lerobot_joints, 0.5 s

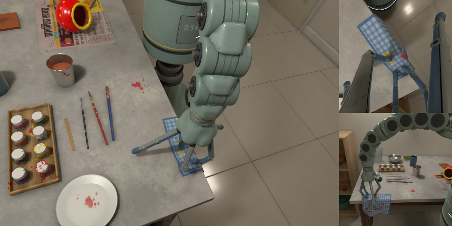R joints 28 25 -6 12 4 18 -19, 568 -204 772, 0 0 -100, 100 0 0, 37, tips 0 -25 191, 137 -45 167, 15 20 191, -14 20 191, -136 -44 168. Torso joints 147. Camera 795 -426 1368, -51 31 -80, 36 92 13
{"j1.pos": 28.5, "j2.pos": 24.9, "j3.pos": -6.0, "j4.pos": 12.4, "j5.pos": 3.7, "j6.pos": 18.5, "j7.pos": -19.0, "grip.pos": 20, "thumb_x.pos": 0.0, "thumb_y.pos": -24.6, "thumb_z.pos": 191.1, "index_x.pos": 137.2, "index_y.pos": -44.6, "index_z.pos": 166.7, "middle_x.pos": 14.7, "middle_y.pos": 20.2, "middle_z.pos": 191.4, "ring_x.pos": -14.3, "ring_y.pos": 19.6, "ring_z.pos": 191.3, "little_x.pos": -136.1, "little_y.pos": -44.2, "little_z.pos": 167.7, "t1.pos": 146.9}

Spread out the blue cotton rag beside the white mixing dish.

{"j1.pos": 29.8, "j2.pos": 25.5, "j3.pos": -5.2, "j4.pos": 11.3, "j5.pos": 2.8, "j6.pos": 19.3, "j7.pos": -21.4, "grip.pos": 15, "thumb_x.pos": 0.0, "thumb_y.pos": -18.3, "thumb_z.pos": 189.2, "index_x.pos": 133.6, "index_y.pos": -43.5, "index_z.pos": 169.3, "middle_x.pos": 11.0, "middle_y.pos": 15.1, "middle_z.pos": 189.7, "ring_x.pos": -10.7, "ring_y.pos": 14.6, "ring_z.pos": 189.6, "little_x.pos": -134.1, "little_y.pos": -43.7, "little_z.pos": 169.3, "t1.pos": 146.8}
